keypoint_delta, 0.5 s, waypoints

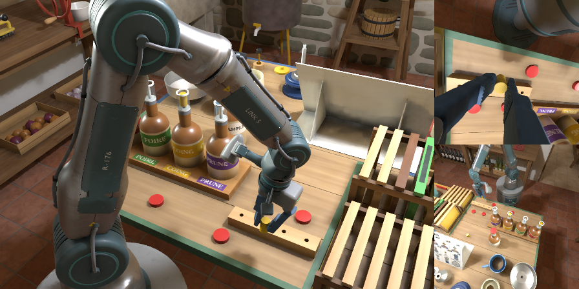R 75 717 631, -16 98 11, -82 -20 54, 20. Base. Camera 829, -3 61 79, 100 4 0

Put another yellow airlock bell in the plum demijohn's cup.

R457374629503498498512503492 B500500500
